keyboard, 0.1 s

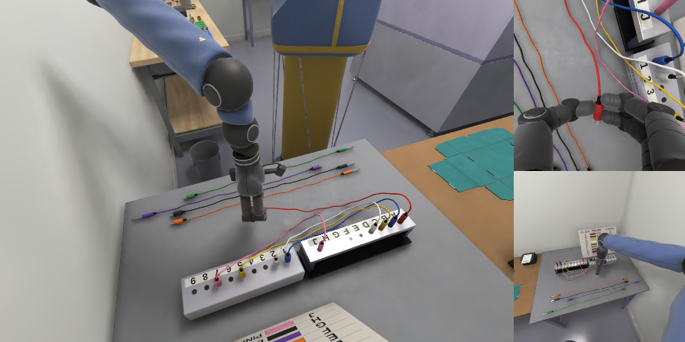R -25 549 361, 9 99 -10, -9 -9 -99, 8, tips 0 -17 159, 15 11 160, -15 15 161. Base. Camera 652, -4 73 68, 100 5 0

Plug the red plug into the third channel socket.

> d4 r15 s17 k2 e2 l6 x8 thumb 0 1 0
